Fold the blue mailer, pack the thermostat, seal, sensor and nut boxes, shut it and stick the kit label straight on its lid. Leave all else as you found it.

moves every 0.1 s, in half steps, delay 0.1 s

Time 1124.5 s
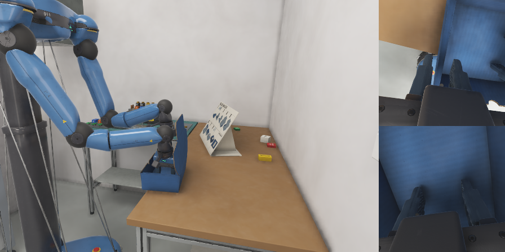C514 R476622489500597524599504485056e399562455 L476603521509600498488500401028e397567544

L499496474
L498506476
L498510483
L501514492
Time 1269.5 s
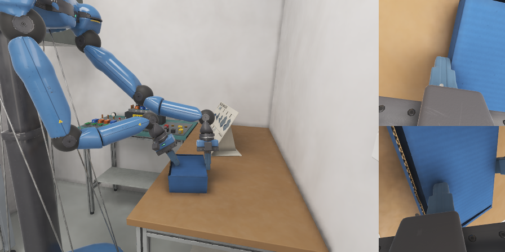C514 R489605489553585502585447502000e394561441 L524609487505596474400505498000e445532521

R491436484 L509428513
R491436481 L499418527500500500506
R492440475 L495438552499492498500
R491444471499502498500 L496470578496482495508
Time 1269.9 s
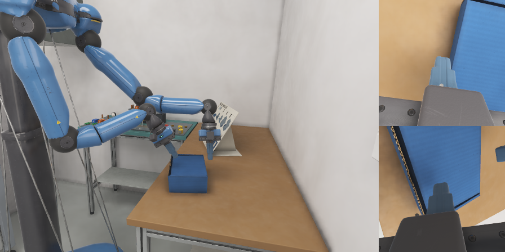C514 R487593486553585502585447503000e393561440 L526595490506596474400505498000e444534523

R490446467 L497494598493474495500
R491448462 L498502605492468497504
R493446461 L490506599490464498500
R493444461 L481508588489466499500
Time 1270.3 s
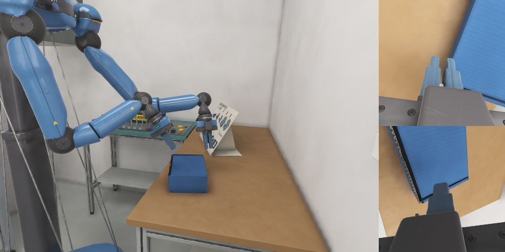C514 R485580478554584501584446502000e391562438 L525591510514595471403508479010e437542533

R494456468 L476508579487466500500
R496472477499500498500 L475506572486466502504
R498486489 L477506565484468503500
L479506558481468503500
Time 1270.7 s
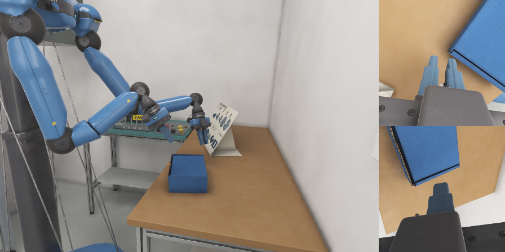C514 R484571471554584501584446502000e392562437 L520593529522592467412505453014e428548541

L478506554481468503500
L476506549483468504504
L477504546483468504500
L475504545481470503500
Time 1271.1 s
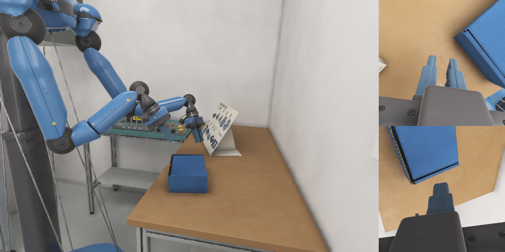C514 R484571471554584501584446503000e392562437 L515594541529587461426494433018e421552547

L477502544481470503500
L477502544480470504504
L478500542479470503500
L480500541479470503500
